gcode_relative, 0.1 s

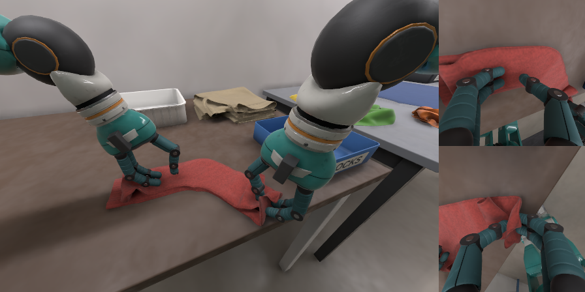R 368 -52 22, 8 13 -99, -56 -82 -15, 9, tips 0 -12 143, 12 13 145, -12 14 145. L 404 163 26, 13 -31 -94, 37 -87 34, 24, tips 0 21 145, 12 -20 147, -12 -20 146. Base. Head 8 35. Camera 195 12 258, 81 11 -57, 14 -99 0

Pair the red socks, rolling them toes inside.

T1 G91 G1 X0.5 Y1.1 Z0.6 A-1.2 B0.7 C0.1 S0.0
T1 M100 (thumb) 0.0 4.5 -3.2
T1 M100 (index) 0.0 -4.0 -1.6
T1 M100 (middle) 0.0 -4.0 -1.6
T2 G91 G1 X0.0 Y0.0 Z0.0 A0.0 B0.0 C0.0 S25.3
